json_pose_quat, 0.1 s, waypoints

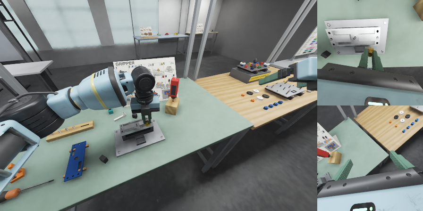R 517 -423 315, 71 -10 -70, -15 -99 0, 110. L 522 54 118, 1 0 -100, 12 -99 0, 13. Base. Head 0 40. Camera 192 0 488, 76 0 -64, 0 -100 0
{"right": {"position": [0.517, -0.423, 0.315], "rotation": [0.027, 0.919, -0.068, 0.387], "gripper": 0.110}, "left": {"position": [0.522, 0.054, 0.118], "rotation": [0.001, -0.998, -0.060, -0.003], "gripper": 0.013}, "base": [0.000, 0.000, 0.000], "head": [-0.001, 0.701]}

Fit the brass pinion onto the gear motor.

{"right": {"position": [0.518, -0.422, 0.315]}, "left": {"position": [0.529, 0.078, 0.125], "rotation": [0.002, -0.994, -0.113, -0.002], "gripper": 0.000}, "head": [0.001, 0.702]}
